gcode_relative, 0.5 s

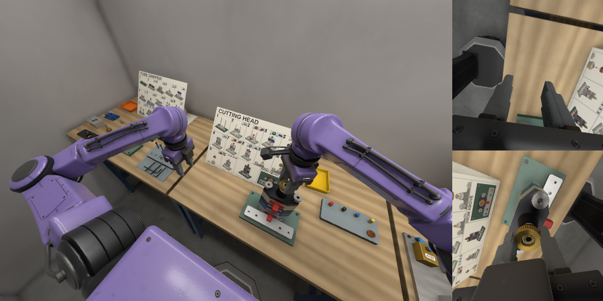R 422 -6 240, 0 0 -100, -84 -54 0, 36. L 336 335 201, 0 0 -100, 100 0 0, 42. Base. Camera 120 39 654, 59 33 -73, 49 -87 0

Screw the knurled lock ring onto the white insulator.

T1 G91 G1 X-0.1 Y0.1 Z-7.1 A0.0 B0.0 C0.0 S24.7
